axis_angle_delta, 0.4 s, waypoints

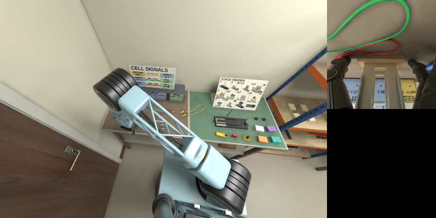R 477 537 23, 55 6 -83, -6 100 3, 142, tips 0 -87 175, 30 124 158, 0 77 178, -30 124 157. Camera 9 216 1008, 54 9 -84, 17 -98 0

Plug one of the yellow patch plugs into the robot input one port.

position: -2.5 -0.5 3.1; rotation: 0.08 1.00 0.00 7.0; gripper: 11.3; thumb: 0.0 1.7 0.1; index: 0.0 0.2 -0.1; middle: 0.0 -1.4 0.0; ring: 0.0 0.0 0.0
